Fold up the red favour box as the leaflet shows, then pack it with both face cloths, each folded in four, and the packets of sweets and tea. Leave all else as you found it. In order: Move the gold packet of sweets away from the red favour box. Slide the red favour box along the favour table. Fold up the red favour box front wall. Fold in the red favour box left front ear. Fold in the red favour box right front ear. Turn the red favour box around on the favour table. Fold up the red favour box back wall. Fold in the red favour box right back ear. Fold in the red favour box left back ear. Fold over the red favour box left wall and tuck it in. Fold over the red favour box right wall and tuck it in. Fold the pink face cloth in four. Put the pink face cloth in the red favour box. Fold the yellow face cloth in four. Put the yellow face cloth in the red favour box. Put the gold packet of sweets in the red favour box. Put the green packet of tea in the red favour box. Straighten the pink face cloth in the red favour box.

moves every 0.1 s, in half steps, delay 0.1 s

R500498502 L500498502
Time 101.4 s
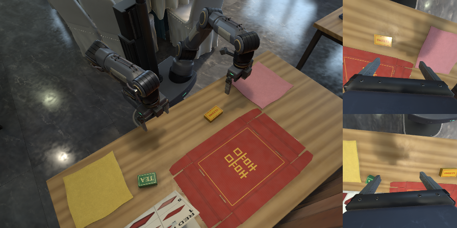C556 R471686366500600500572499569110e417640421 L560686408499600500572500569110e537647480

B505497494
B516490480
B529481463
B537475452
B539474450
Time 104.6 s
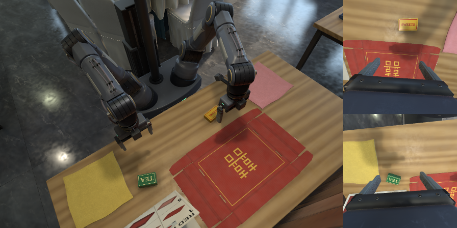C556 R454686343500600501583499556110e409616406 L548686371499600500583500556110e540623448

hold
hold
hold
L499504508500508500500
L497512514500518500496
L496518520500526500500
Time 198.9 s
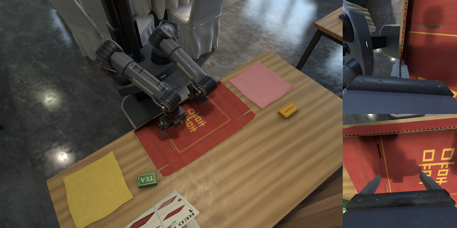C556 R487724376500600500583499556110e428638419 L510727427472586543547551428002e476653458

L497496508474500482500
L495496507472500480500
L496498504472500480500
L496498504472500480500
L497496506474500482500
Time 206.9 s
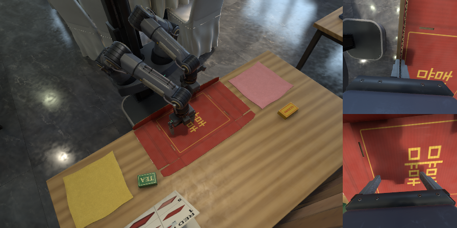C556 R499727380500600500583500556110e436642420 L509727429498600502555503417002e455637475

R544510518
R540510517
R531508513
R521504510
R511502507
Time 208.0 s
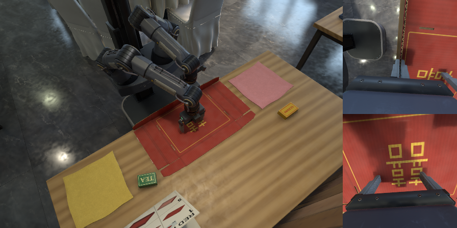C556 R510730384500600500583500556110e445648422 L509727429498600502555503417002e455637475

R500514500
R498514500
R498520500
R498522500 L500496502
R498524500
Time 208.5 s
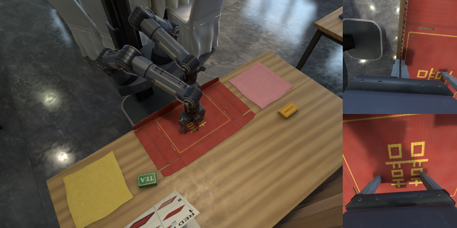C556 R510731384501600500583499556110e445649421 L509727429498600502555503417002e455637475

R498526500
hold
R498528500
hold
hold
hold
R498526500
hold
hold
L500500500500500500500
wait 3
L500500502500500500540
L500500502500500500540
L500500502500500500540
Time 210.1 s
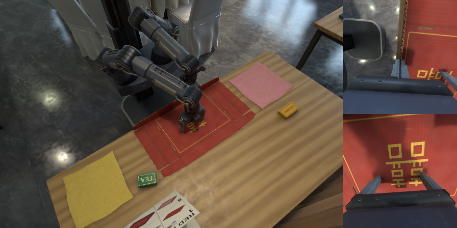C556 R510731384501600500583499556110e445649421 L509727429499600502555502417002e455637474

L500500500502500502540
L500500500502500502540
L500498500500500500528
hold
hold
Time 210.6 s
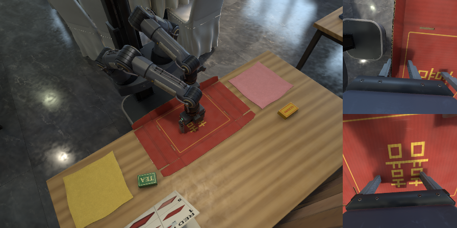C556 R510731384501600500583499556110e445649421 L509727429498600502555503417042e456638474

L500498502
L501494506
L499490512
L497490514
L497494516500500498500
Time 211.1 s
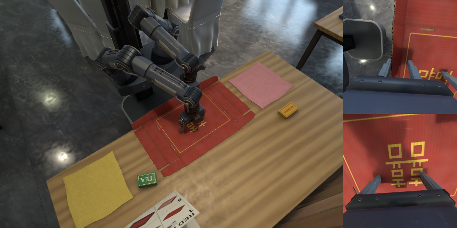C556 R510731384501600500583499556110e445649421 L509726430498600502555503417044e455637475

L497496516
L497496516498500498500
L497496516
L497496514498500498500
L497496510
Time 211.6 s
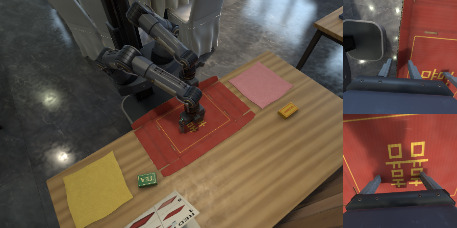C556 R510731384501600500583499556110e445649421 L508725434500600501555501417044e453634479

L497498506
hold
L500500502
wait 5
L502500498
hold
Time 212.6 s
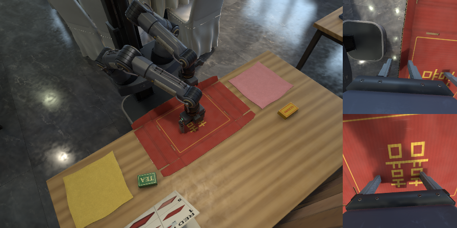C556 R510731384501600500583499556110e445649421 L507725435500600500555500417044e452634480

L500500500
hold
hold
L504496496496500496500
L507492489491500495500
L509492485487502493500
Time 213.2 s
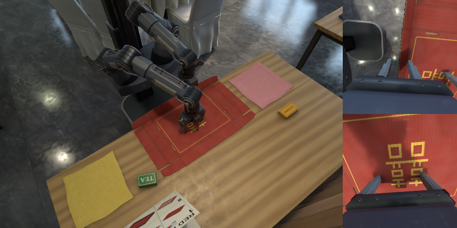C556 R510731384501600500583499556110e445649421 L508725435501600500556499417044e452634480

L509494483487500491500
L512492481491500493500
L516488478
R498528502 L520488476
L520488474
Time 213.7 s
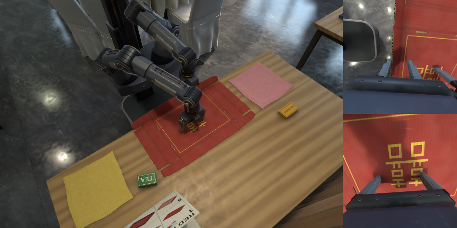C556 R510731384501600500583499556110e445649421 L510722430506599492555490417044e451633481

L520492474
L518496474
L516500476
L516502476
L516506478
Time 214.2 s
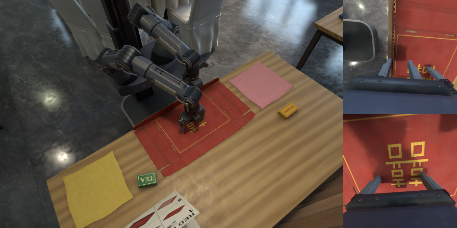C556 R510731384501600500583499556110e445649421 L515721424506600492555490417045e455636477

L516508478
L514512481
L512514481
L511516483
L509518485
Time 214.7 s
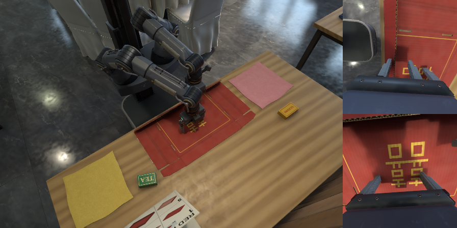C556 R510731384501600500583499556110e445649421 L517723420506600493555491417045e458638472

L507520487
L507522485
L507526485
R498530502 L507530485
L507532487
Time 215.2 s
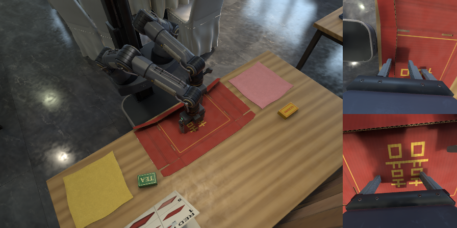C556 R510731384501600499583499556110e445649421 L518725419505600494555492417046e460640470

L505532488
L505532488
hold
hold
hold
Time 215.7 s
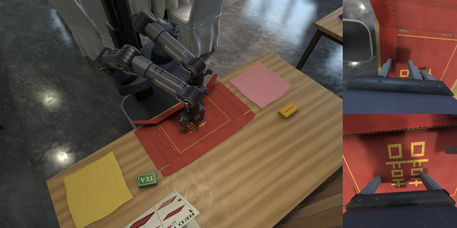C556 R510731384501600499583499556110e445649421 L519726418505600494555493417045e461641469

hold
hold
hold
hold
hold
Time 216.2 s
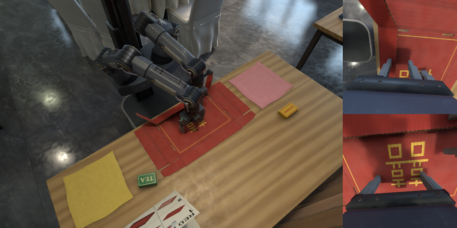C556 R510731384501600500583499556110e445649421 L519727418505600494555492417045e461641469

hold
hold
hold
hold
hold
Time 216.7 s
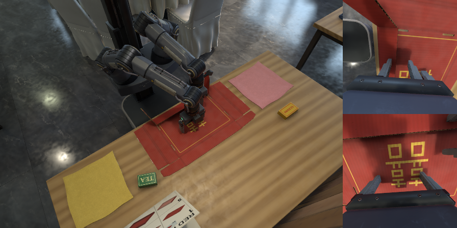C556 R510731384501600500583499556110e445649421 L519727417506600493555491417045e461641469

hold
L498502498
L496490502
L493482507
L493480509
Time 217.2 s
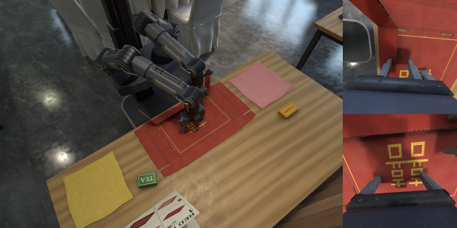C556 R510731384501600500583499556110e445649421 L519726418506600493555491417045e460641470

L491482511
L489484515
L487486517
L488488521
L488492521
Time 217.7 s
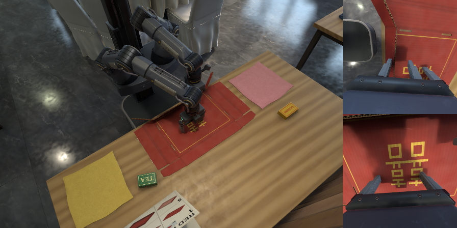C556 R510731384501600500583499556110e445649421 L516722421506599492555490417044e457637474

L486494523
L486500523
L484504524
L484508524
L482510526
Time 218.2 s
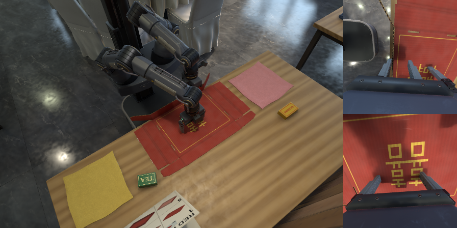C556 R510731384501600500583499556110e445649421 L513721427506599492555490417044e453634479

L486512523
L490510519
L497506510
hold
hold
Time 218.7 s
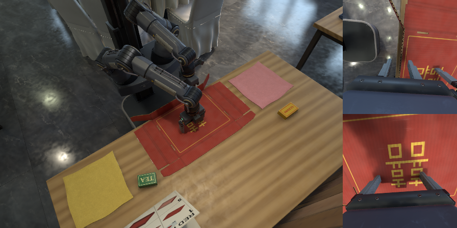C556 R510731384501600500583499556110e445649421 L510723432506599492555490417044e451633482

L502490504502500502500
L505478508506500503500
L507468513509500507500
L510466517511500507494
L516468527509500507500
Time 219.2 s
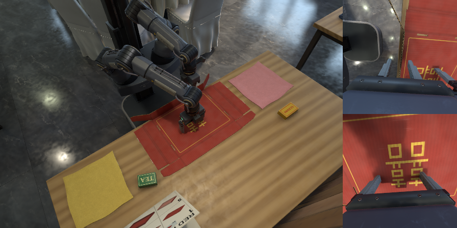C556 R510731384501600500583499556110e445649421 L511718434503600496555495417044e452632482

L524476538507500505500
L531490553504500504494
L538498567
L541504571500500500494
L542504568
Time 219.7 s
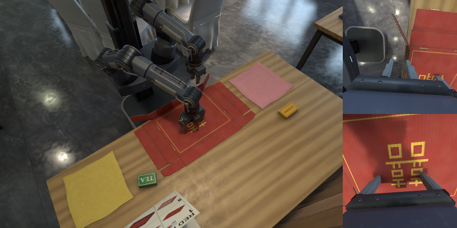C556 R510731384501600500583499556110e445649421 L518714446500600500555500417026e457628485

L542506564500500500494
L542508562e532480517
L530522547500500500494e527488508
L517536529e520498494
L505544510502500498495e513508483
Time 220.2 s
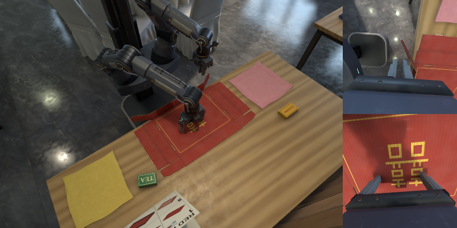C556 R510731384501600500583499556110e445649421 L528718461499600499555500416014e464623490

L500546504
L498536498500500500497
L498528500
L500514500500500500497
hold
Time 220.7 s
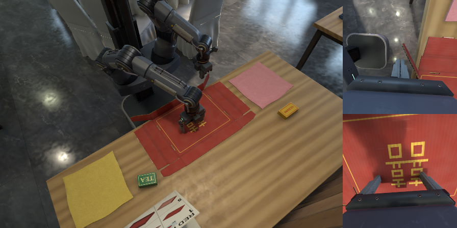C556 R510731384501600500583499556110e445649421 L528727462500600500555500417000e468625486

hold
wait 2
L512500499
L524500500
L534500497
L539500492
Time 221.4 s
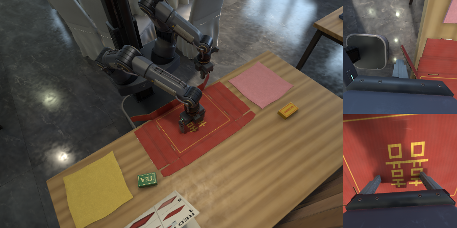C556 R510731384501600500583499556110e445649421 L530727461500600500555500416000e469625484

L543500482
L544500474
L543500468
L541500464
R498528502 L534500459
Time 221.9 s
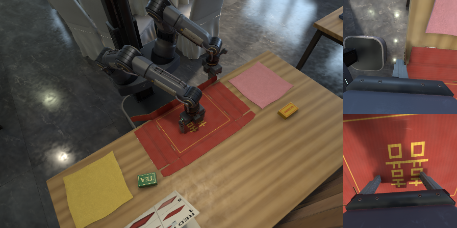C556 R510731384501600500583499556110e445649421 L541727456500600500555500416000e478629479

L528500453
L519502448
L511502445
L501500442
L491498441
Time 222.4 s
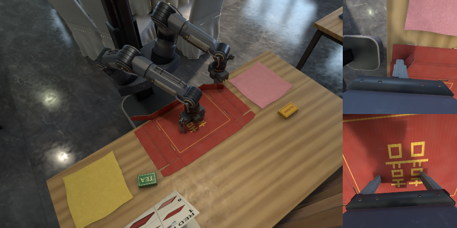C556 R510731384501600500583499556110e445649421 L547727444500600501555501416000e482635472

L479496442
L469496445
L462496453
L461498463
L459500472
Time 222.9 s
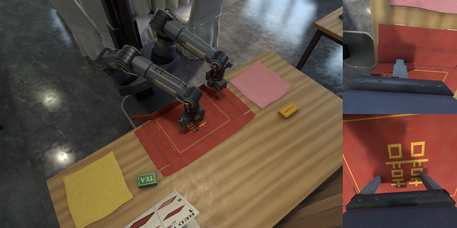C556 R510731384501600500583499556110e445649421 L541727430500600501555500417000e479639467

L458502478
L454502484
L455502492
L460502498
L464502499
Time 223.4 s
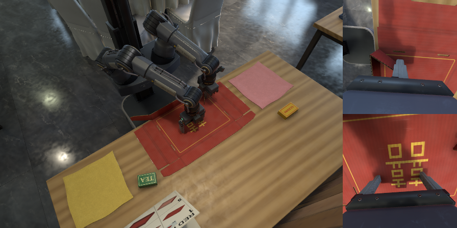C556 R510731384501600500583499556110e445649421 L531727425500600500555500416000e471640467

L470502503
L474500502
L484500503
hold
hold
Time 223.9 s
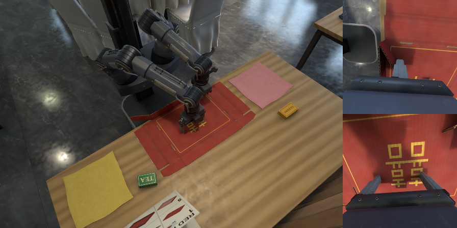C556 R510731384501600500583499556110e445649421 L523727425500600500555500416000e466639469

hold
R494514499500500500497 L506500495500496500500
R488498495500500500494 L511500489500492500500
R483476491 L516500480500490500500
R479454492500498500500 L516498478500488500500
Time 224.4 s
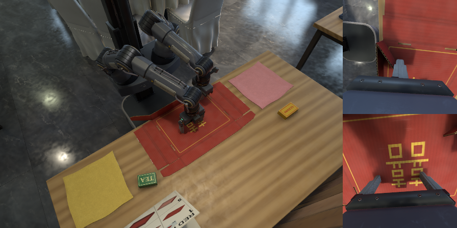C556 R509731383500600500583500556110e445649421 L525727423500600501558501419000e467640469

R474452500500488500500 L518498478498486500500
R462466505500478500494 L522500476498484500500
R451480510500470500500 L522500476500486500500
R447486513500466500494 L518500476500486500500
R445486515500462500500 L520500478500486500500
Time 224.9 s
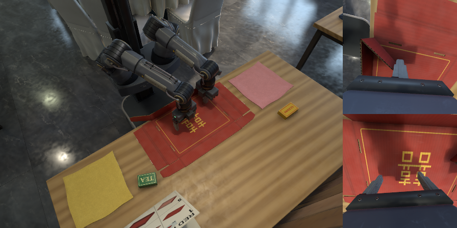C556 R500722384501600500572499569092e436641422 L530727417500600501567501426000e471644464

R445486513500462502494 L520500478498484500514
R447486513500464502500 L518502480500482500507
R449488511500464500494 L510502481500478500514
R445488509500464500500 L503500484500472500500
R445488511500464500494 L495500484498470498509
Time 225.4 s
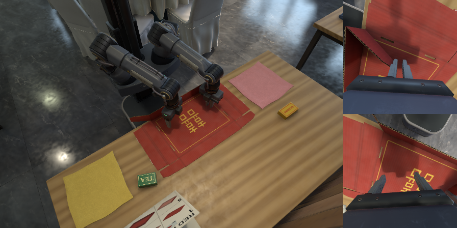C556 R486719386501600500546499589080e423633423 L534727411499600501579501439014e476649460

R445488511500464500500 L493500485498468498500
R445488513500464500494 L492500483500466500509
R445490517500462502500 L494500482500466502500
R446494521500462502494 L495500484500466500510
R448498525500464500500 L495498484498468500500
